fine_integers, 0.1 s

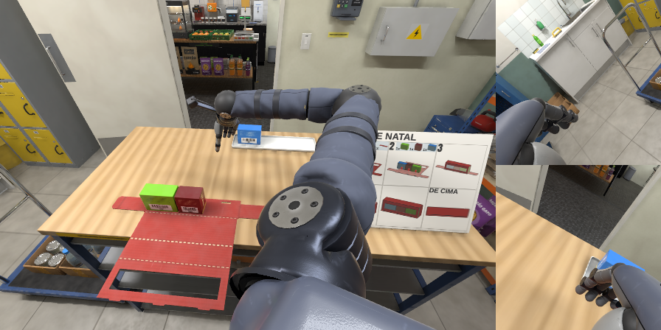R 442 -614 1050, 19 8 -98, 35 -93 -1, 79, tips 15 0 124, 21 94 125, 4 94 125, -13 94 122, -27 93 108. L 528 319 1068, 24 0 -97, -97 0 -24, 96, tips 16 13 123, 21 -106 124, 4 -106 125, -13 -107 122, -28 -104 102. Base. Head -66 40. Camera 85 -77 1475, 31 -69 -65, -91 -41 0
44201,-61364,105018,-30287,-5540,-3183,7913,1520,-23,12409,2145,9413,12548,375,9366,12498,-1275,9448,12169,-2693,9314,10770,52755,31918,106814,-20954,20865,-2605,9600,1559,1271,12272,2110,-10572,12421,400,-10627,12528,-1253,-10687,12156,-2814,-10441,10220,0,0,0,-11444,7057

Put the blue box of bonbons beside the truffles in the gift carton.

44094,-67814,104981,-30605,-5329,-2152,7939,1522,-30,12406,2140,9468,12463,377,9384,12499,-1270,9390,12155,-2756,9570,10656,52756,31866,106811,-20956,20866,-2591,9600,1555,1267,12273,2112,-10566,12423,400,-10620,12530,-1257,-10690,12154,-2816,-10436,10223,-2,0,-1,-11440,7057
